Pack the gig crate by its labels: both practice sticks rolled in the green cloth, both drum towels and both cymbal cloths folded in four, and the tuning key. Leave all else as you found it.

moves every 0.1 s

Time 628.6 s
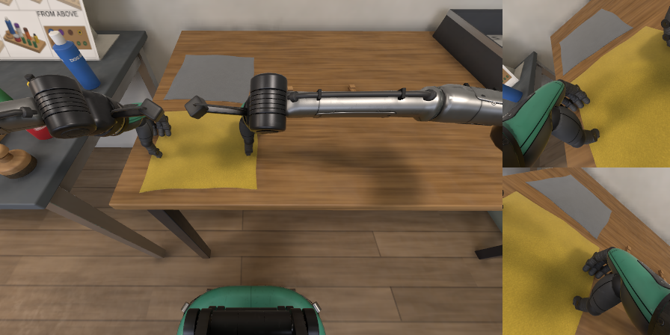C556 R497593330493600501500498600050t515514624i521579625m504579625r487580622l472582610e585538288 L445593328507600501498501400050t515486625i521420626m504421625r487421622l473418610e376527251 E500543

R500505500 L500504500
hold
hold
Rt500504500i500497500m500498500r500497500l500499500 Lt501496500i500503500m500503500r500503500l500501500
Rt500509500i500492500m500492500r500491500l500493500 Lt501490500i500509500m500508500r500509500l500507500
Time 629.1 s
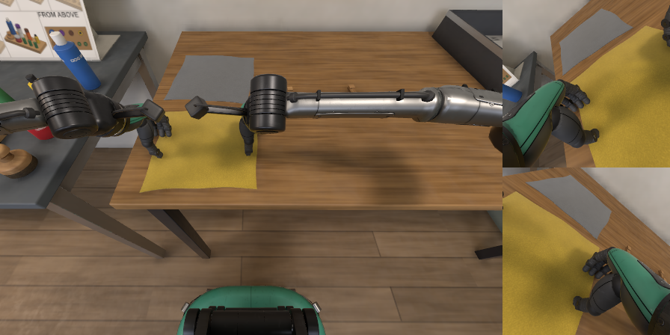C556 R497593330493600502500498600048t515515624i521577625m504579625r487578622l472581610e585538288 L445594329507600501498501400048t515485624i521422626m504422625r487422622l473419610e376527252 E500543

Rt500513500i500488500m500489500r500488500l500489500 Lt501487500i500512500m500512500r500512500l500510500
Rt500508500i500493500m500493500r500495500l500494500 Lt500497500i500501500m501500500r500505500l500506500
Ri500499500m500501500r500497500l500495500 Lt500492499i500503499m500501500r500504500l500506500
Rt501509498i500497499m500499500r500496500l500495500 Lt501488498i499505499m500502500r500504500l500505500
Rt501511498i500496499 Li499507499
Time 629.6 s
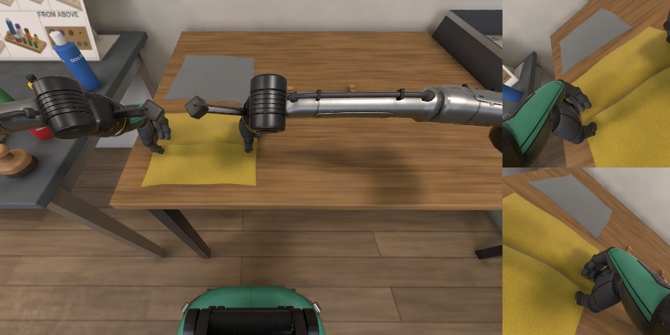C556 R497594330493600501499499600028t515526623i521567625m504570624r487567622l472569610e585538288 L446594329507600501498502400025t515471623i521433625m504430625r487434622l473431610e376527252 E500543

Lt501492498m500503499l500503500
Rt501506499i500497499m500498500r500498500l500498500 Lt500495499i500504500m500504500r500502500l500503500
Ri500497500r500498500l500498500 Lr500502500
Rt500503500m500498501r500498500l500498500 Lr500502500l500502500
Ri500498500l500498500 Lt500498500i500502499m500502500r500503500l500503500
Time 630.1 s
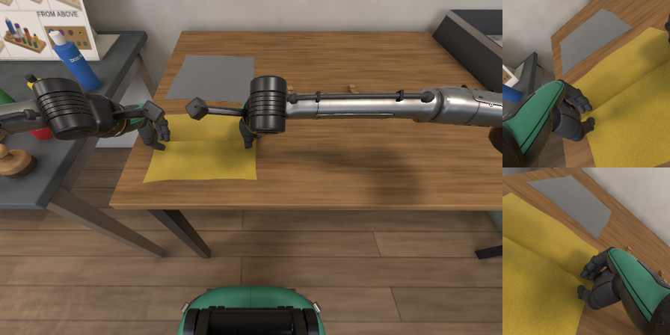C556 R497594330493600502499498600015t516534622i521563624m504567624r487564622l472566610e585538288 L445594329507600502498502400014t516465622i521438625m504434624r487437622l473435610e376527251 E500543

Rt500502500i500498500m500498501r500498500l500498500 Lt500500501i500501500
Rt500502500i500497500m500498501r500497500l501497500 Lt500501501m500501501r500502500l499502500
Rt500501500i500498500 Lt500502501m500501501r500502500l499502500
Rt499499501r500498500l500498500
Rt500502500i500498500m500499501r500498500l500498500 Lt500498499i500502499m500503500r500502500l500502500
Rt500503500i500497500m500498501 Lt500495499i500503499m500503500
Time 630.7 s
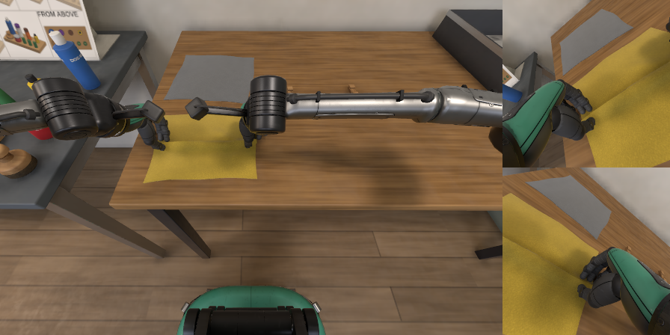C556 R497594330493600502499498600011t516536622i521560624m504564624r487560622l472562610e585538288 L445594329507600502498502400012t516465623i520439624m504436624r487441622l472439610e376527251 E500543

Rt500503499r500498500l500498500
Rt500504499i500497499m500498500r500498500 Li500502500
Ri500497499m500498500r500498500l500498500 Lt500497499i500503500m500502500r500501500l500501500
Lt500496499m500503500
Lr500501500l500502500
Li500503499m500503500r500501500
Lt500497499r500502500
Rt500504499 Lt500497499m500503500l500501500
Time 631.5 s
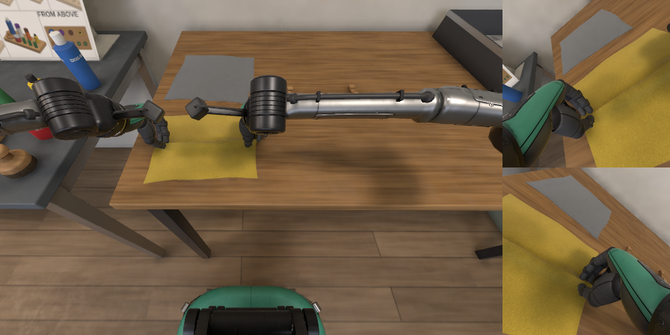C556 R497594330493600502499498600006t516538622i521558624m504561624r487557622l472559610e585538288 L446594329507600502498502400004t516460622i520443624m504439625r487444622l472442610e376527251 E500543

hold
Ri500498500r500499500 Lt500497499i500502500
Rm500499501l500499500
Ri500497499 Lt500497499r500501500l500501500
Rt500504499m500498500 Lt500496499i500502499m500502499
Rr500499500
hold
Li500502500m500502500
hold
hold
Lm500503499r500501500l500501500
Li500502499
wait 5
Rt500507498i499496499m500498500 Lt500494498i500503499
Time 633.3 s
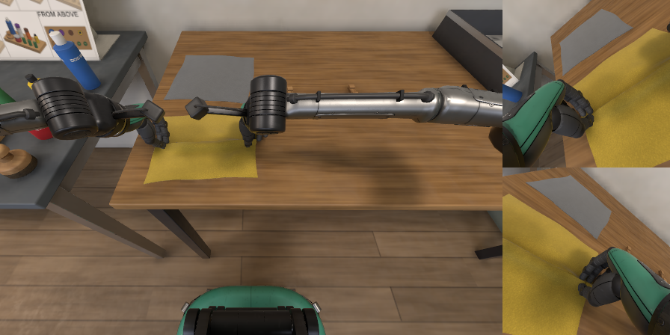C556 R497594330493600502499498600005t516539622i521557624m504560624r487555622l472558610e585538288 L446594329507600502498502400002t516459622i521445624m504440624r487446622l472444610e376527251 E500543

Rt501513495i499493498m500496499 Lt501487496i500507498m500505499
Rt501514494i499492497l500499500 Lt501486495
Ri500492497m500496499 Li499508497m500506498
Rt502513495i500493498 Lt501490495i499508497r500502500l500502500
Lm500503500
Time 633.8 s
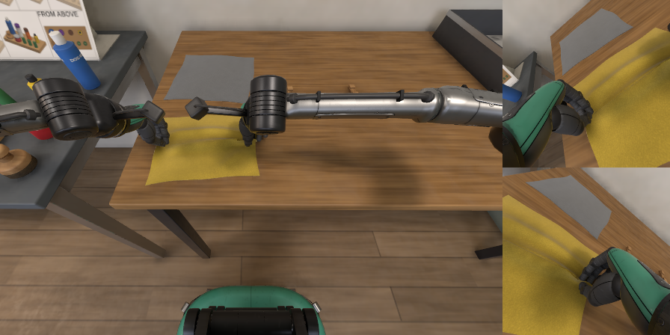C556 R497594330493600502499498600001t516541622i521555624m504558624r487555622l472557610e585538288 L446594328507600502498502400000t515452620i521446624m504446623r487447622l472445610e376527251 E500543

Rr500499500l500499500 Lt502491496
Ri499492497m500496499
R501502499t502514495r500499500 L500500499
R501500499 L500498499t502490496i500509497r500501500l500501500
R501498499r500499500l500499500 L499496500
R500496499i500491497 L499493500m500502499
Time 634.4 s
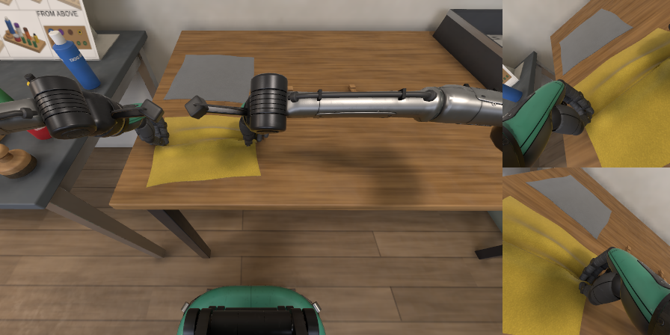C556 R498593330493600501500499600001t515541622i520556624m504558624r487554622l472556610e585538288 L445593328507600501498501400000t515452620i522447625m504447624r487449622l472447610e376527251 E500543

R500493499t502514494m500495499r500499500 L499491500t502490496r500501500
R500491499 L500491500t500509504i499499501m500498502r500502500l500502500
R500490500i499490497r500499500l500499500 L500490501t500505504i499503501m500501502r500504500l500504500
R500489500t502515494 L501490500m500502501r500499500l500500499
R500487500499500500500m501496498r500499500 L501488500t501496499i500504499m500502500
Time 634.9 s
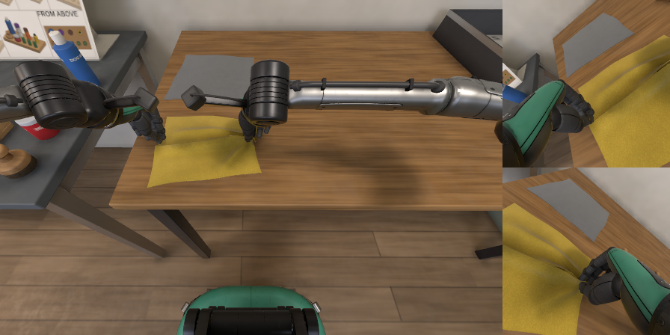C556 R497588329493600501499499600000t515541622i520555625m504556624r487553622l472555610e586536288 L445588328507600501498502400000t515458625i521448626m504448625r487451622l473449609e375526250 E500543

R500485499i500489496r500499500l500499500 L500486501499500500500t502486494i499509496m500504498l500498500
R501484500t502516494r500499500e501490500 L500484501t503479491i499512495m501506498
R501484500m500496499 L500484501499500500500i499513495m501506498
R501489500m500495499r500499500l500499500 L500488500499500500500
Rm500495498 Lm500505497
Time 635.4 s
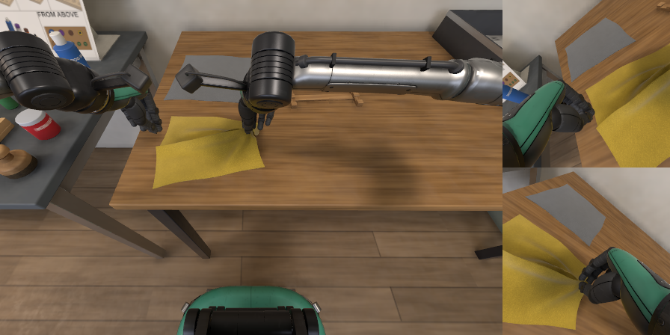C556 R498582329493600501500499600000t516542623i522555625m504556625r487551622l472553610e586533288 L445581329507600500498500400000t515454623i522448626m505449625r487449622l473447609e375525250 E500543

Rt502516493i499488496r500499500 Lt502485493i498511495m500504497
R500500500m500495498 Lt502485494
Rl501499500 Lt503483493i498512495m500505498
Rt501517493r500499500 L500500500t503482492i498513495
Ri498488495
R499500500m501495498 Lt503487494i499512495m501504498
Lt503488495i500511496
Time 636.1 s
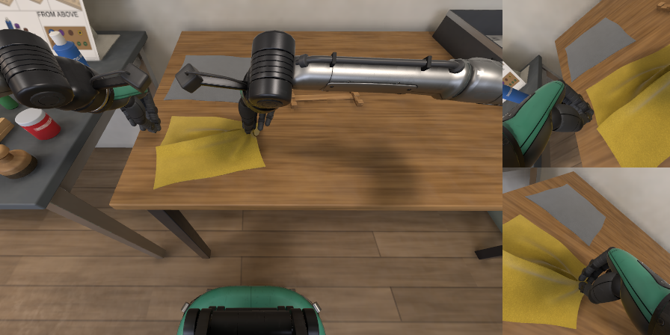C556 R498582329493600500499499600000t515542623i521555626m504555625r487550622l473552610e586532288 L445582329507600500498500400000t514453623i520447626m504449625r487449622l473447609e375525250 E500543

Lt503487495i500512496
Lt503484493i500512495
Lt502487495i500511496
Lt502488495
Lt502486495i499511496m500504498
Lt502487495i499510496
Lt502489495
Lt502491497i498508497m500503499
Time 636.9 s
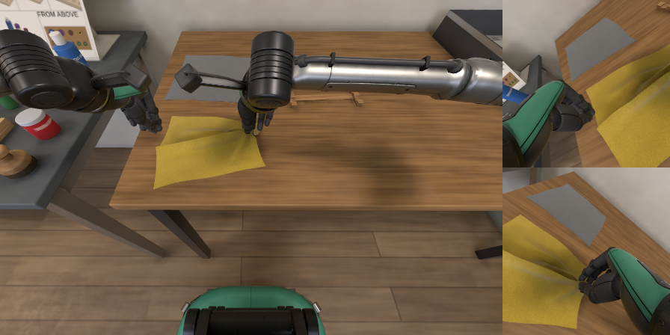C556 R497582329493600500500500600000t515542623i521555626m504555625r487550622l473552610e586533288 L445582329507600500498500400000t515454623i522448626m504449625r487449622l473447609e375525250 E500543

Lt502489495i498509496m500504498
Lt502488495i498510496
Lt502489495i499509496
Lt502486494i499511496
Lt503485494m501504498
hold
Lt502488495i498510496
Lt502489496m500504498
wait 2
Lt502490496i498509497
Li498508497m500503498
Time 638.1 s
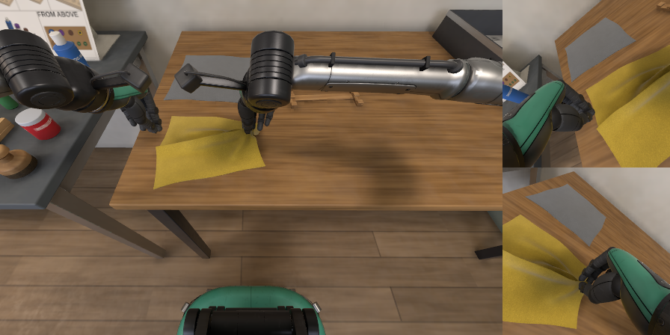C556 R497582329493600500500500600000t515542623i521555626m504555625r487550622l473552610e586533288 L445582329507600500498500400000t514453623i522448626m504450625r487449622l473447609e375525250 E500543

Lt502492497m500503499
Lt502494498i499506498m500502499
Lt502494498
Lt502494498i499504498
Lm501502499
hold
Lt502493497i500505498
Lt502492497
Lt503490497i500506498m500503499
Lt502492497i499504498m500502499
Lt502495499i499502499m500501499
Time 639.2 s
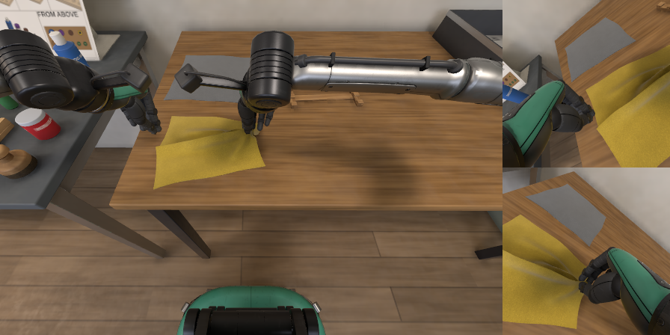C556 R497582329493600500500500600000t515542623i521555626m504555625r487550622l473552610e586533288 L445582329507600500498500400000t513456624i521450625m504450625r487449622l473447609e375525250 E500543

Lt502496499
Lt502491497i499505498m500502499
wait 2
Lt503492497
hold
Li500502499l500499500
R500499499500500501500 L502500499500500501500t502502500i501493502m500494501r499492501l498492501
R500499500500500502500 L504500498500500502500t502519501i501480502m499482501r500482501l498483502
R501500500500500503500 L505500497t502531501i501472500m499472501r500472500l499473500
R501500500 L505500497500500502500t501528500i499477499m501480499r501480499l501478499
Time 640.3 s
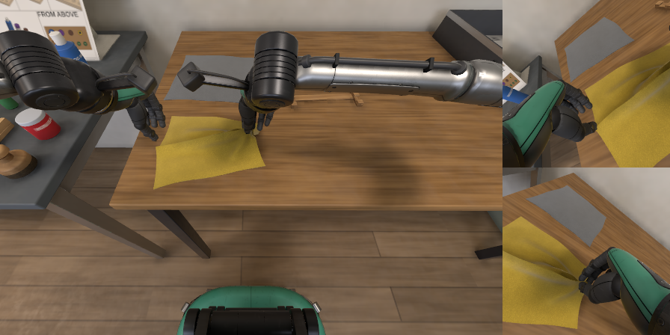C556 R498582329490600500500500600000t515542623i521555626m504555625r487550622l473552610e587533288 L446582328505600500498500400036t515478625i522428627m503427626r487425623l471424611e376524251 E500543

R500499499500499502500 L505501497t500516499i499485498m501486499
R500499499500499502500 L505501497500500501500r500495499l501495499
R500500500500500503500 L504502498500500501500m500496500e502496504
R501500500 L504503498
R500501500500500502500 L504505498501499501500r500499500
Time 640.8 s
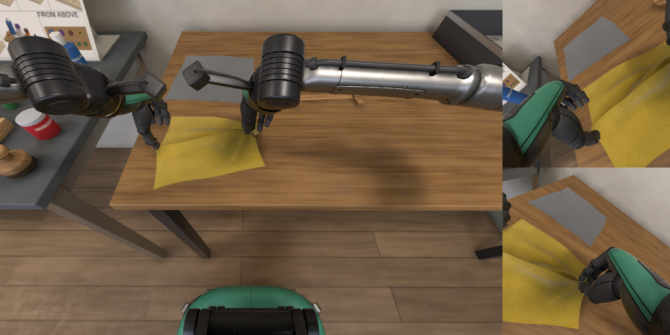C556 R498582329487599500499500600000t515542623i521555626m504555625r487550622l473552610e588534287 L449583327503600500498500400056t515489624i521418625m504418625r487418621l472416609e377523253 E500543

R500502500500500502500 L504508497501499501500
R500502500500500502500 L503509497501499501500
R500502499 L503509498501499501500
R500503499 L502510498
R500503499 L500510499
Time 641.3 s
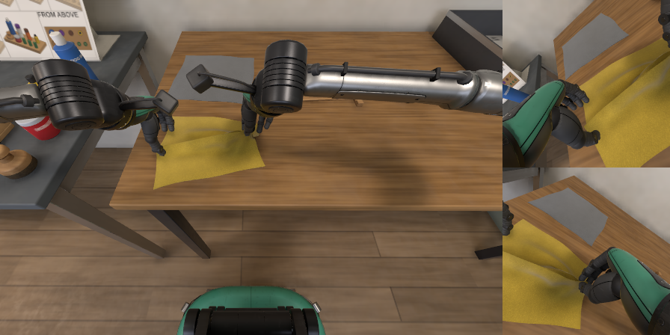C556 R497583329485599500499499600000t515542623i521555626m504555625r487550622l473552610e589535286 L450588326501600502500502400056t515489624i521418625m504418625r487417622l472416609e378524255 E500543

R500503500 L499511499
R500502500 L499511500
R500502500 L500511500
L501509500
R500501499 L501508500
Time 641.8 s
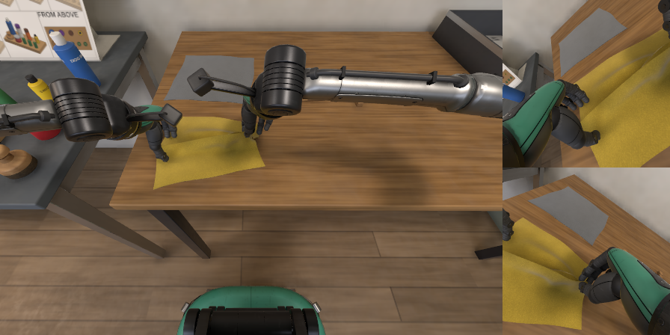C556 R497585329485599500499500600000t515542623i521555626m504555625r487550622l473552610e589536286 L450593326501600501500501400056t515489624i521418625m504418625r487417622l472416609e378526256 E500543

R500501499 L501507501
hold
L500504500
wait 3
Lt501496500i500503500m500502500r500503500l500502500
Lt501491500i500508500m500508500r500508500l500508500
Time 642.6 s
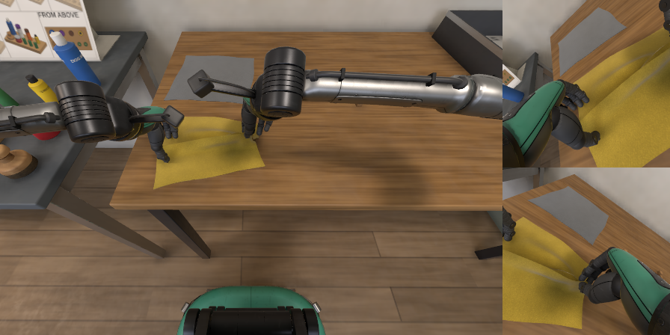C556 R497585329485599500499500600000t515542623i521555626m504555625r487550622l473552610e589536286 L450594327501600502500502400056t514490624i521418625m504418625r487418622l472416609e378526257 E500543

Lt501487500i500512500m500512500r500512500l500512500
Li500512500m500512500r500512500l500511500
Lt501489500i500505500m500505500r500505500l500505500
Lt500491500i500504500m500504500r500504500l500504500
Lt501497500m500501500r500505500l500506500
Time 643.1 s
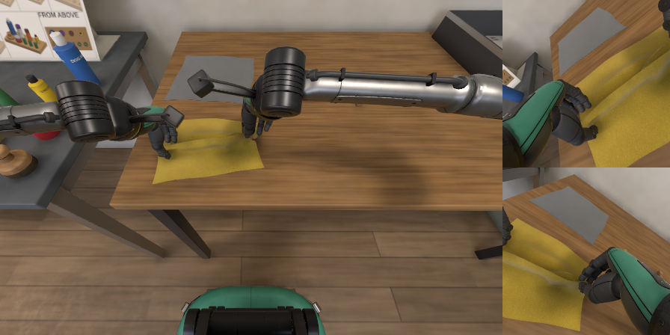C556 R497585329485599500499499600000t515542623i521555626m504555625r487550622l473552610e589536287 L450594326502600501500501400032t515479624i521432625m504431625r487431622l472430609e378526257 E500543

Lt501493499i500506499m500503500r500507500l500507500
Lt501490498i500507498m500504499r500506500l500505500
Lt501490498l500503500
L499503500t501493499i500504500m500503500r500502500l500502500
Lm500502500r500502500l500502500
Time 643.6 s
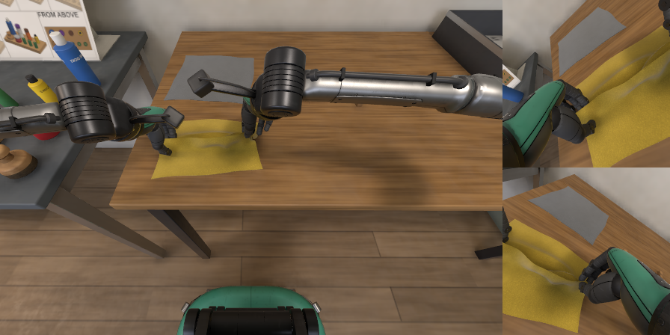C556 R497585329485599500499500600000t515542623i521555626m504555625r487550622l473552610e589536286 L450594327501600501500502400017t515470623i521439624m504436624r487439622l472437609e378526256 E500543

Lt500497500i500503500m500503501r500502500l500503500
Lt500496499i500503499m500503500r500503500l500503500
Lt500495499i500504499m500503500r500503500l500503500
Lm500503500r500503500
Li500502500l500502500
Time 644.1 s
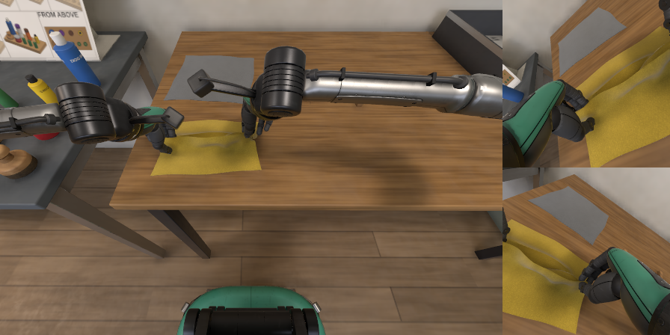C556 R497585329485599500499500600000t515542623i521555626m504555625r487550622l473552610e589536286 L450594327501600502500502400007t516465622i521444624m504441624r487444622l472442609e378526256 E500543

Lt500497500i500502500r500502500l500502500
Li500503500m500501501r500502500l500502500
Lm500502501
Lt500496499i500504499r500502500l500502500
Lm500502500r500502500l500503500
Lt500496499m500502500r500502500
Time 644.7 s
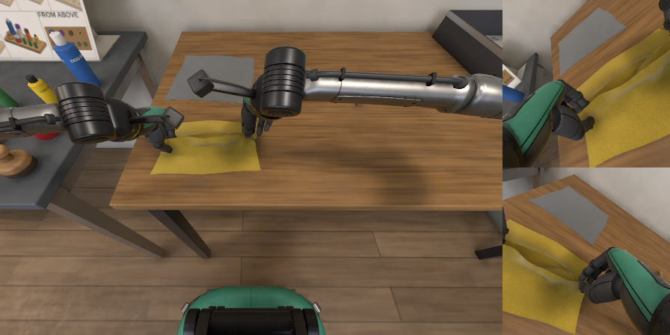C556 R497585329485599500499500600000t515542623i521555626m504555625r487550622l473552610e589536286 L450594327501600502500502400003t515463622i521447624m504444624r487447622l472445610e378526256 E500543

Li500503500
Lr500501500
Lt501495499m500502500r500501500l500501500
Li500503499r500502500
Lt501494499i499504499m500502500l500502500
Lm500503500r500502500
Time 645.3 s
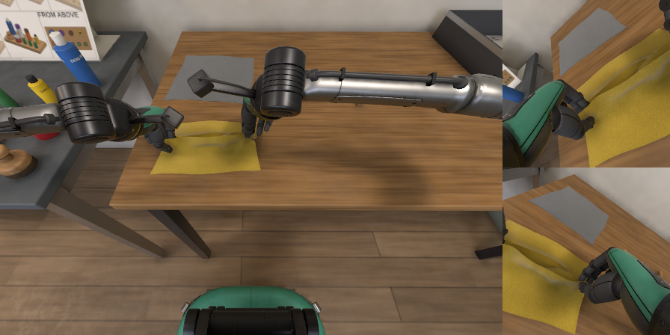C556 R497585329485599500499499600000t515542623i521555626m504555625r487550622l473552610e589536286 L450594327502600502500502400001t516463623i521448625m504446624r487450622l472448610e378526256 E500543

hold
Lt501493498i500505498l500501500
Lm500503499r500501500l500501500
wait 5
Lt501490497i500506498m501503499
Lt501484494i499510496m501505498
Lt502483493
Lt502482493i499511496r500501500l500501500
Lm500505498
hold
Lt502481493i499511495m500506498
Li499512495
L500502499
L500500499
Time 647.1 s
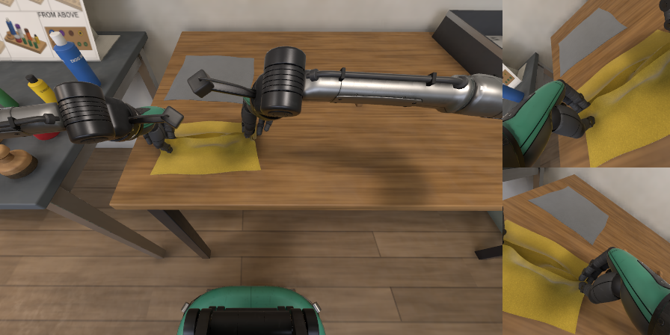C556 R497585329485599500499499600000t515542623i521555626m504555625r487550622l473552610e589536286 L450594327502600502500502400000t516462624i522448625m504449625r487453622l472451609e378526256 E500543

L500499500t501480492
hold
hold
hold
hold
L500496500500500499500
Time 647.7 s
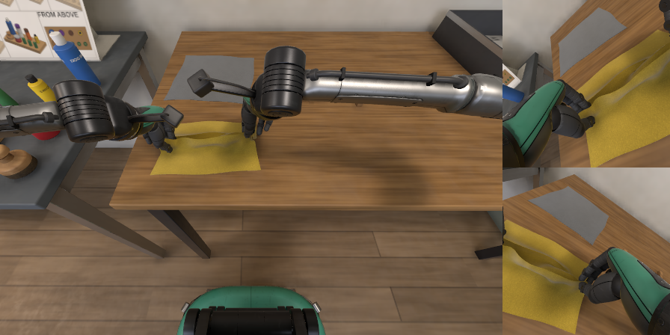C556 R497585329485599500499500600000t515542623i521555626m504555625r487550622l473552610e589536286 L450594326502600502500502400000t516462624i522448625m504449625r487453622l472451609e378526256 E500543

R500499499500501500500 L499493501499500498500
R500498499 L498490502499500498500
R500497498500501500500 L498489501499500498500
R500496498 L499487500500500497500
R500495497 L499486500499500497500
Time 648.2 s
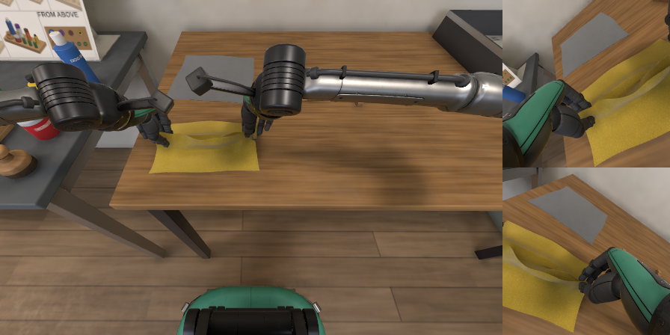C556 R497584328485599501501500600000t515542623i521555626m504555625r487550622l473552610e589535286 L450588327506600501500501400000t516462624i522448625m504449625r487453622l472451609e377526254 E500543

R499492497 L498485500499501497500e498494494
R500489497499500500500 L498483500499501497500
R500486497498500500500e500491500 L499481500499500497500
R500482497498500500500 L499479499498500498500
R500479497498500500500 L499477499498500498500
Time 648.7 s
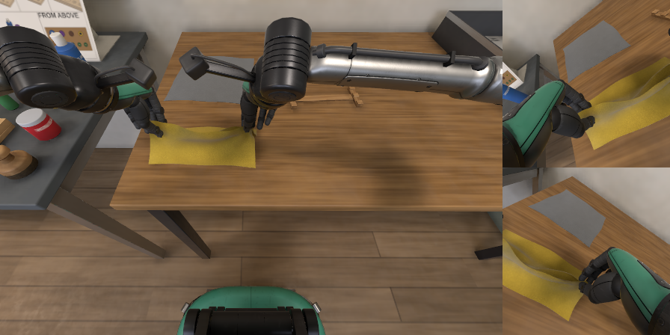C556 R497577327485599498501502600000t515542623i521555626m504555625r487550622l473552610e589533287 L449579327510599498499498400000t516462624i522448625m504449625r487453622l472451609e376523251 E500543

R500479496498500500500 L499477497497500498500
R500477495497499500500 L499476496497500498500
R499476492496499500500 L499476494497501499500
R499475489496499499500 L500474490496501499500
R499474486495499499500 L500473486495501499500
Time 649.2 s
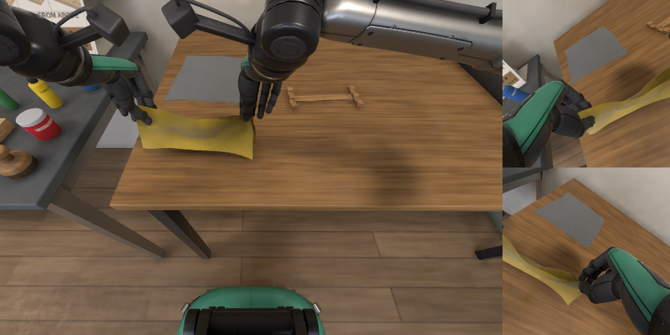C556 R497565323485599493500507600000t515542623i521555626m504555625r487550622l473552610e589528287 L449567323513599492498493400000t516462624i522448625m504449625r487453622l472451609e375521248 E500543

R499472484494499499500e497484501 L500472484494501499500
R500473484494499499500 L500474483494501500500
R500481489 L500483488
L500492495498500500500
hold
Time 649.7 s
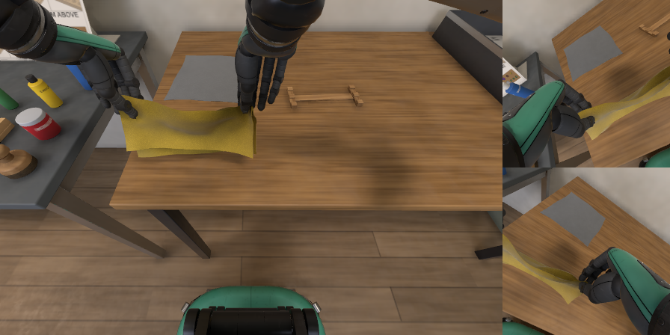C556 R497556317486598487499513599000t515542623i521555626m504555625r487550622l473552610e587522287 L449558318513598486497486401000t516462624i522448625m504449625r487453622l472451609e375519247 E500543

hold
hold
hold
hold
hold
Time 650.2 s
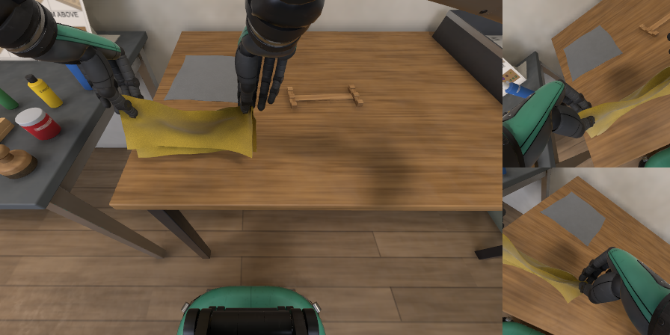C556 R497556317486598487498513599000t515542623i521555626m504555625r487550622l473552610e587522287 L449558318513598486497486401000t516462624i522448625m504449625r487453622l472451609e375519247 E500543

hold
hold
hold
hold
hold
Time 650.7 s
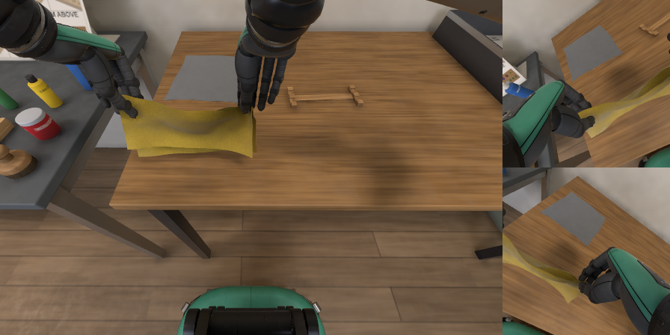C556 R497556317486598487499513599000t515542623i521555626m504555625r487550622l473552610e587522287 L449558318513598486497486401000t516462624i522448625m504449625r487453622l472451609e375519247 E500543

hold
R502505498498500500500 L501505499499500500500
R503511496497500500500 L501511498497500500500
R504515496497500500500 L502514497496501500500
R504514497497500500500 L502513498497501500500
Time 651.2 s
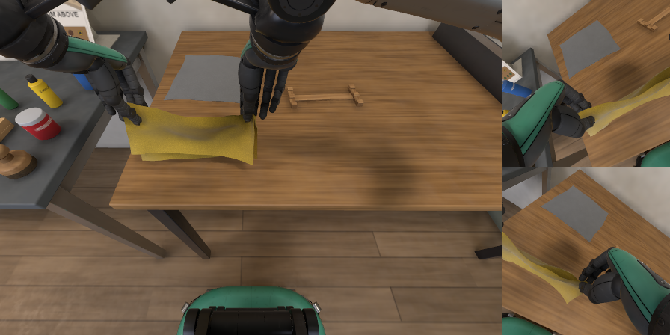C556 R498561316486598483499517599000t515542623i521555626m504555625r487550622l473552610e588524287 L449562317513598482497482402000t516462624i522448625m504449625r487453622l472451609e375520247 E500543

R504512499497499500500 L502512498497500500500
R503511499496499500500 L502511499497500500500
R503511500496500500500 L502510500497500500500
R503510501497500500500 L503509501497501500500
R503510502497500500500 L502508502497501500500
